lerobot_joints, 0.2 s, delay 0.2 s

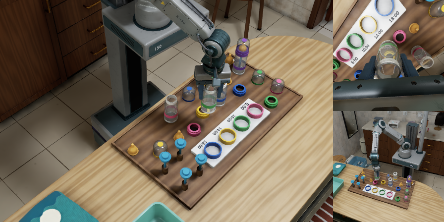R joints -120 -46 -119 108 -48 57 57, 526 -135 194, 0 0 -100, -56 -83 0, 50. Torso joints 585. Base. Camera 1181 -906 1260, -49 43 -76, 65 76 1
{"j1.pos": -120.2, "j2.pos": -45.9, "j3.pos": -119.0, "j4.pos": 107.7, "j5.pos": -48.3, "j6.pos": 57.0, "j7.pos": 57.3, "grip.pos": 46, "t1.pos": 585.1, "forward.pos": 0.0, "left.pos": 0.0, "turn_left.pos": 0.0}

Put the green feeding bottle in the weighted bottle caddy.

{"j1.pos": -134.9, "j2.pos": -52.7, "j3.pos": -123.9, "j4.pos": 100.2, "j5.pos": -51.9, "j6.pos": 56.7, "j7.pos": 65.9, "grip.pos": 36, "t1.pos": 585.1, "forward.pos": 0.1, "left.pos": 0.0, "turn_left.pos": 0.0}
